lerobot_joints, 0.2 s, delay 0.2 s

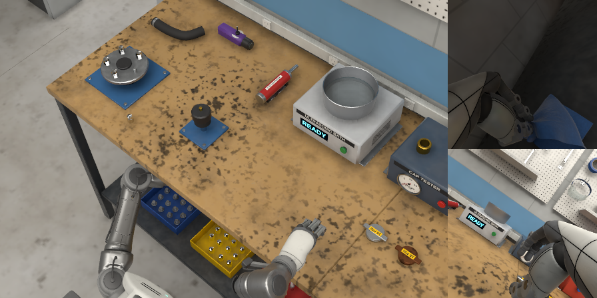R joints 139 80 -54 91 88 -97 42, 446 -311 1030, 58 9 -81, 81 7 59, 47, tips 13 19 134, 25 82 135, 6 83 135, -11 84 131. L joints 94 57 -101 88 87 -27 18, 803 207 345, 13 0 -99, -79 60 -10, 0, tips 16 -34 134, 25 -49 134, 7 -51 135, -11 -52 132. Torso joints 44. Camera -254 -811 2597, 40 45 -80, 68 -73 -7
{"right_j1.pos": 138.9, "right_j2.pos": 79.8, "right_j3.pos": -54.2, "right_j4.pos": 91.2, "right_j5.pos": 88.0, "right_j6.pos": -97.1, "right_j7.pos": 41.9, "right_grip.pos": 45, "right_thumb_x.pos": 13.4, "right_thumb_y.pos": 19.3, "right_thumb_z.pos": 134.0, "right_index_x.pos": 24.7, "right_index_y.pos": 82.4, "right_index_z.pos": 135.4, "right_middle_x.pos": 6.4, "right_middle_y.pos": 82.7, "right_middle_z.pos": 135.1, "right_ring_x.pos": -11.2, "right_ring_y.pos": 83.7, "right_ring_z.pos": 131.4, "left_j1.pos": 93.5, "left_j2.pos": 57.0, "left_j3.pos": -101.2, "left_j4.pos": 87.5, "left_j5.pos": 87.3, "left_j6.pos": -27.3, "left_j7.pos": 18.3, "left_grip.pos": 0, "left_thumb_x.pos": 15.9, "left_thumb_y.pos": -34.4, "left_thumb_z.pos": 134.3, "left_index_x.pos": 25.0, "left_index_y.pos": -48.7, "left_index_z.pos": 133.9, "left_middle_x.pos": 6.8, "left_middle_y.pos": -51.3, "left_middle_z.pos": 135.1, "left_ring_x.pos": -11.1, "left_ring_y.pos": -51.7, "left_ring_z.pos": 131.6, "t1.pos": 43.7}

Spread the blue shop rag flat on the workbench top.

{"right_j1.pos": 138.9, "right_j2.pos": 79.7, "right_j3.pos": -54.3, "right_j4.pos": 91.1, "right_j5.pos": 88.0, "right_j6.pos": -97.1, "right_j7.pos": 41.8, "right_grip.pos": 45, "right_thumb_x.pos": 13.2, "right_thumb_y.pos": 19.1, "right_thumb_z.pos": 134.0, "right_index_x.pos": 24.7, "right_index_y.pos": 82.1, "right_index_z.pos": 135.5, "right_middle_x.pos": 6.4, "right_middle_y.pos": 82.6, "right_middle_z.pos": 135.1, "right_ring_x.pos": -11.3, "right_ring_y.pos": 83.5, "right_ring_z.pos": 131.4, "left_j1.pos": 94.0, "left_j2.pos": 57.6, "left_j3.pos": -101.1, "left_j4.pos": 88.6, "left_j5.pos": 86.5, "left_j6.pos": -27.5, "left_j7.pos": 19.3, "left_grip.pos": 0, "left_thumb_x.pos": 17.9, "left_thumb_y.pos": -58.4, "left_thumb_z.pos": 126.3, "left_index_x.pos": 21.7, "left_index_y.pos": -40.0, "left_index_z.pos": 130.0, "left_middle_x.pos": 6.0, "left_middle_y.pos": -45.4, "left_middle_z.pos": 132.1, "left_ring_x.pos": -11.1, "left_ring_y.pos": -52.0, "left_ring_z.pos": 131.5, "t1.pos": 43.6}
